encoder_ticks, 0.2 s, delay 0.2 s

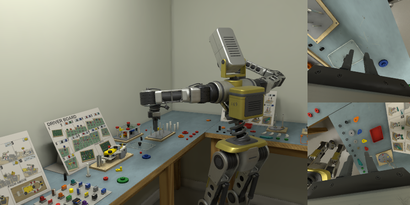R joints 100 75 -71 112 -76 115 18, 353 -352 321, 0 0 -100, 38 -92 0, 33. L joints 89 80 -99 118 -95 82 111, 357 350 125, 0 0 -100, -95 30 0, 29. Torso joints 446. Base. Camera -1186 1163 629, 87 -46 -19, -47 -88 -2
3182,2899,1243,3318,1183,3362,2251,33,3065,2955,926,3393,971,2983,3316,29,446,0,0,2048

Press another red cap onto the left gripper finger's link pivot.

3183,2899,1244,3317,1184,3362,2251,33,3052,2754,930,3438,956,2982,3313,29,445,0,0,2048
